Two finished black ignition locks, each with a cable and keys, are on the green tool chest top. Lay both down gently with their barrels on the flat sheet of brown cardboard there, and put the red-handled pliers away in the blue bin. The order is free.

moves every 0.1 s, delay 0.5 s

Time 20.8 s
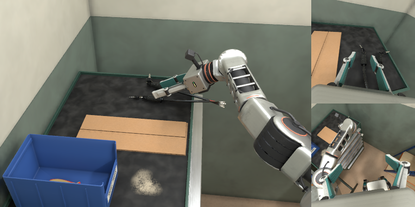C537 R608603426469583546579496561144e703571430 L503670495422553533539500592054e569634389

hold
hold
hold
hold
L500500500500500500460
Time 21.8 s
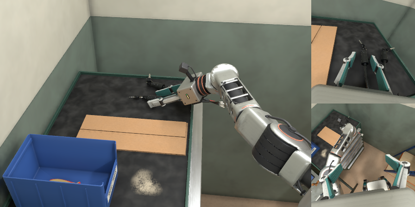C537 R608603426468583546579496561144e703571430 L500680496422552535541500591054e569639391

L500497500
L500488501
L499475500
L496460496500497500500
L490452488500494500500
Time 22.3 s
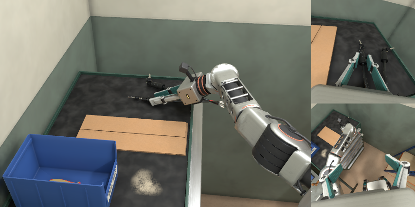C537 R609603425468583546579496561144e703571430 L500680496422552535541500591028e569639391

L479456475500491500500
L468467462500490500500
L459482452500491500500
L456492449500492500500
L455499447500492500500
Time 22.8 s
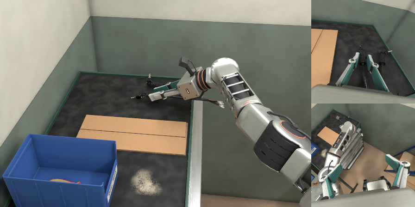C537 R608603425468583546579496561144e703571430 L500673496422552534540500592028e570636391

L454502446500492500500
L454504446500492500500
L455504448499492500500
L458504452500492500500
L464504459500493500500
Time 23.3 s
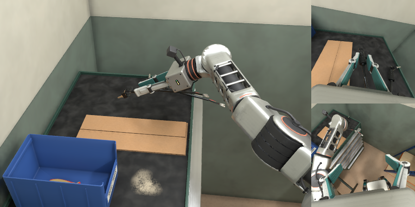C537 R608603426468583546579496561144e703571430 L489660483418552525529500596028e565628384

L473503469500495500500
L483503479
L492501490
L497500496500499500500
hold
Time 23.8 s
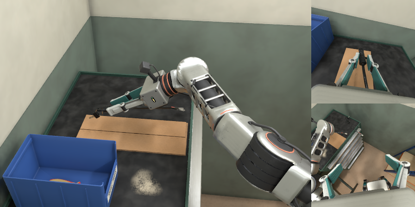C537 R608603425468583546579496561144e703571430 L467661457416552514517500599028e554628370

hold
L505507498500504500500
L509515496500507500500
L514522494500511500500
L516525496500512500500
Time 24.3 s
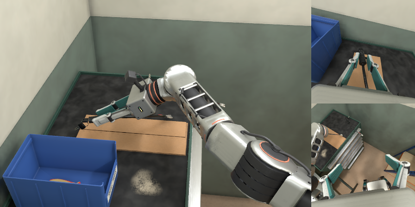C537 R609603425468583546579496561144e703571430 L459662448415552510512500599028e552629365

L515525497500511500500
L513524498500509500500
L508520499500506499500e495503486
L504517500e498502494
L501512500e499503499
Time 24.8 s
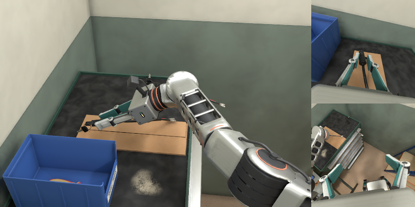C537 R609603425468583546579496561144e703571430 L462666447416552516518500598028e548629359

L500509500
hold
L500501500500500501517
hold
hold
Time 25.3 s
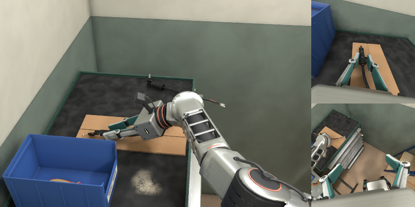C537 R609603425468583546579496561144e703571430 L467676447418551526530500595028e544631349

hold
hold
hold
L501490500
L501480502500501500500
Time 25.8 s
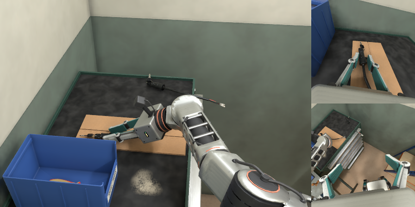C537 R609603425468583546579496561144e703571430 L467678447418551526531500595040e544632349

L504465507500505500505
L508458515500509500504
L517462530501512501500
L526474545501514501500
L533488557501513501500
